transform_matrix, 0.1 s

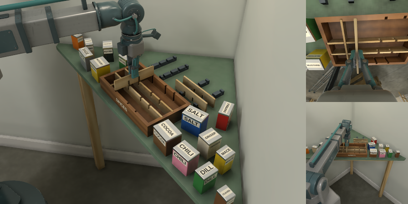R 596 287 95, 0 0 -100, 69 -72 0, 5. Camera 782 -543 711, -11 74 -66, 99 14 0
matrix: 0.721 0.693 0.002 0.596 0.693 -0.721 -0.003 0.287 0.000 0.004 -1.000 0.095; gripper: 0.005

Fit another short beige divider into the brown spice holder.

matrix: 0.721 0.693 0.002 0.596 0.693 -0.721 -0.003 0.288 0.000 0.004 -1.000 0.092; gripper: 0.000
